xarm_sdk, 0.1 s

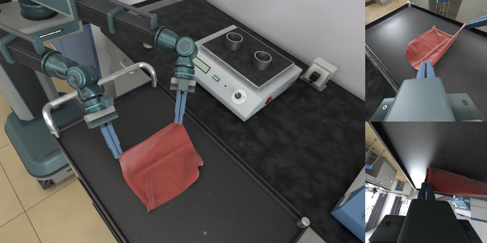R 805 63 941, 75 -9 -65, 2 99 -12, 2. L 821 286 941, 54 -54 -65, -71 -71 1, 2. Camera 1148 -79 1580, -39 46 -79, 66 74 11
right.set_servo_cartesian([804.9, 62.8, 940.6, -169.8, 48.6, -173.4])
right.set_gripper_position(17)
left.set_servo_cartesian([820.6, 286.1, 941.4, 179.0, -49.8, -44.1])
left.set_gripper_position(26)

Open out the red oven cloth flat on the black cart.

right.set_servo_cartesian([773.0, 59.3, 915.1, -174.1, 40.2, -174.4])
right.set_gripper_position(0)
left.set_servo_cartesian([790.4, 286.8, 914.7, 179.4, -41.0, -44.4])
left.set_gripper_position(29)
